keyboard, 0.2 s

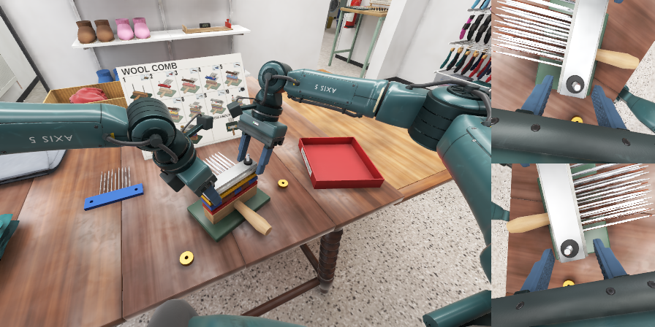R 13 364 422, -25 94 -23, -68 0 73, 57. L -86 363 328, 25 94 23, 68 0 -73, 57. Base. Camera 489, 0 65 76, 100 0 0

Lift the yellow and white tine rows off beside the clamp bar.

R> a2 f8 s1 L> d3 f9 w2
